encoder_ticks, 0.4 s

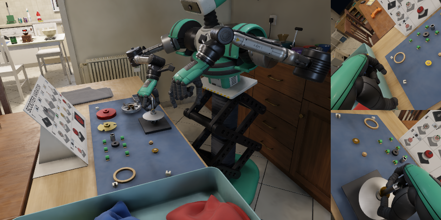R joints 78 40 -77 129 44 -80 73, 427 3 90, -9 12 -99, 96 27 -6, 9, tips 17 30 106, 18 64 108, 6 44 68, -10 41 60, -21 40 55. L joints 56 85 -22 114 91 -75 7, 490 344 258, 0 0 -100, -94 35 0, 38, tips 15 -10 124, 15 -82 125, 6 -43 74, -10 -40 66, -21 -39 60. Torso joints 177. Base. Camera 913 922 572, -47 -78 -43, -84 54 -6
2937,2502,1168,3513,2552,1136,2878,9,17,30,106,18,64,108,6,44,68,-10,41,60,-21,40,55,2688,3019,1794,3347,3089,1199,2131,38,15,-10,124,15,-82,125,6,-43,74,-10,-40,66,-21,-39,60,177,0,0,2048

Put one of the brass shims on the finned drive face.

2933,2504,1146,3507,2532,1155,2886,0,18,33,105,18,61,106,6,44,68,-10,41,60,-21,40,55,2688,3019,1795,3347,3089,1199,2130,38,15,-10,124,15,-82,125,6,-44,73,-10,-40,65,-21,-39,60,176,0,0,2048
